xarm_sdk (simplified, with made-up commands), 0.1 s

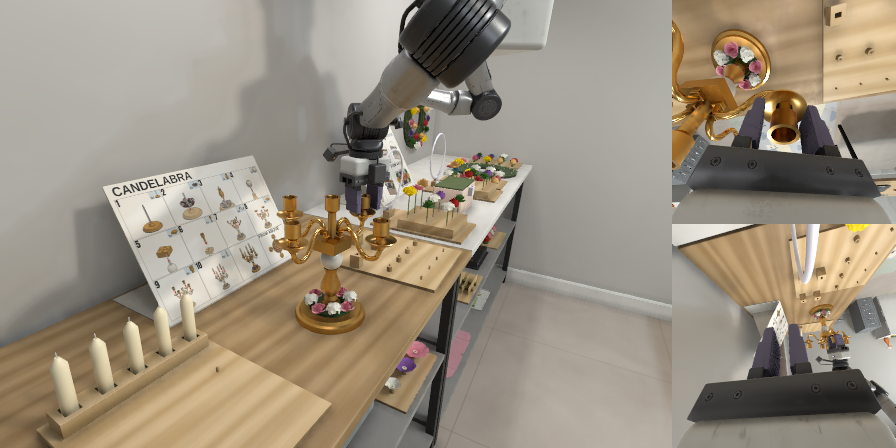R 222 -255 301, 28 49 -82, -86 50 0, 15. L 285 246 218, 0 1 -100, -79 -62 -1, 45. Base. Camera 333 1071 473, 1 -94 -34, -100 -2 2
right.set_servo_cartesian([222.1, -255.0, 300.5, 179.8, 34.8, -120.3])
right.set_gripper_position(132)
left.set_servo_cartesian([284.6, 246.4, 218.1, -179.6, 0.5, -52.0])
left.set_gripper_position(404)
base.move(0.0, 0.0, 0.0)

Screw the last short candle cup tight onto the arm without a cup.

right.set_servo_cartesian([221.8, -255.2, 300.3, 179.8, 34.8, -120.3])
left.set_servo_cartesian([284.7, 246.5, 218.1, -179.4, -0.2, -35.7])
base.move(0.0, 0.1, 0.0)
